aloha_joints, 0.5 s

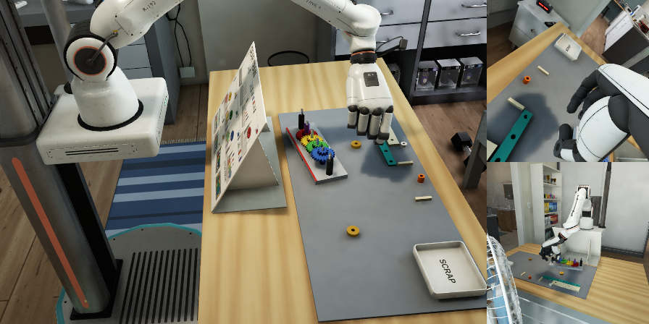R joints -7 54 72 -65 79 94, 741 -55 96, -3 -3 -100, 4 -100 3, 11, tips 24 43 155, 25 90 157, 9 61 105, -14 58 93, -30 55 84. Torso joints 586. Base. Camera 427 -1044 842, -2 78 -63, 100 -3 -7
[-0.128, 0.934, 1.256, -1.131, 1.381, 1.632, 0.08, 0.024, 0.043, 0.155, 0.025, 0.090, 0.157, 0.009, 0.061, 0.105, -0.014, 0.058, 0.093, -0.030, 0.055, 0.084, 0.586, 0.000, 0.000, 0.000]

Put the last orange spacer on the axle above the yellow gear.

[0.019, 1.065, 1.033, -1.066, 1.074, 1.323, 0.08, 0.024, 0.044, 0.155, 0.024, 0.090, 0.157, 0.008, 0.061, 0.105, -0.014, 0.058, 0.093, -0.030, 0.055, 0.084, 0.586, 0.000, 0.000, 0.000]
